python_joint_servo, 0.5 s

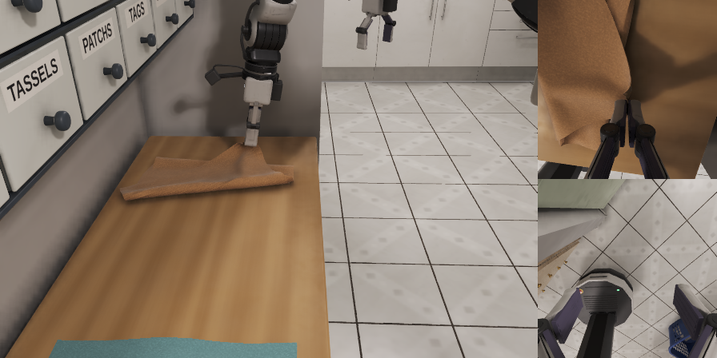R joints 117 0 68 0 -49 0, 679 -249 999, 0 0 -100, 0 -100 0, 96. L joints 114 -7 85 -16 -26 70, 617 232 905, 6 16 -98, 76 -65 -6, 2. Torso joints 749. Camera -99 808 1326, 66 -57 -49, -66 -75 -2
right.servo_j([2.041, 0.000, 1.191, -0.001, -0.847, 0.000])
right.gripper.move(0.096)
left.servo_j([1.984, -0.120, 1.489, -0.276, -0.461, 1.219])
left.gripper.move(0.002)
torso.move(0.749)

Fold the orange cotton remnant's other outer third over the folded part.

right.servo_j([2.039, 0.000, 1.188, 0.000, -0.848, 0.000])
left.servo_j([2.031, -0.116, 1.730, -0.064, -0.273, 0.733])
left.gripper.move(0.001)
